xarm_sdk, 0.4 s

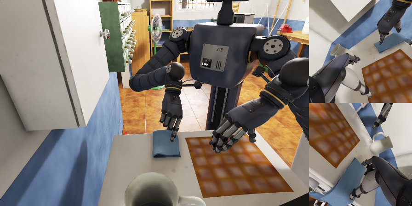R 487 29 905, 23 -17 -96, 65 76 2, 68, tips 15 -10 124, 15 102 125, 6 44 74, -10 40 66, -22 39 60. L 498 260 986, 4 -3 -100, -79 62 -5, 96, tips 15 12 123, 21 -106 124, 4 -106 125, -13 -107 122, -28 -104 102. Camera 923 362 1321, -64 -60 -48, -67 74 -2
right.set_servo_cartesian([487.4, 29.4, 905.2, 178.7, 16.7, 138.9])
right.set_gripper_position(603)
right.move_thumb(15.4, -10.5, 123.6)
right.move_index(15.2, 101.8, 125.0)
right.move_middle(6.5, 43.6, 73.9)
right.move_ring(-9.8, 40.0, 65.8)
right.move_little(-21.7, 39.4, 59.6)
left.set_servo_cartesian([497.7, 260.4, 985.8, -177.1, 0.1, -128.1])
left.set_gripper_position(850)
left.move_thumb(15.1, 12.0, 123.1)
left.move_index(21.1, -105.6, 124.2)
left.move_middle(4.0, -106.2, 125.3)
left.move_ring(-12.5, -106.9, 121.5)
left.move_little(-28.1, -104.4, 102.2)

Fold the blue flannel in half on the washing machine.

right.set_servo_cartesian([487.6, 28.7, 904.4, 178.7, 16.8, 138.6])
right.set_gripper_position(574)
right.move_thumb(15.5, -6.5, 124.1)
right.move_index(15.2, 100.1, 125.2)
right.move_middle(6.5, 43.6, 74.1)
right.move_ring(-9.8, 39.9, 65.8)
right.move_little(-21.6, 39.5, 59.7)
left.set_servo_cartesian([497.8, 260.5, 985.9, -177.1, 0.1, -128.1])
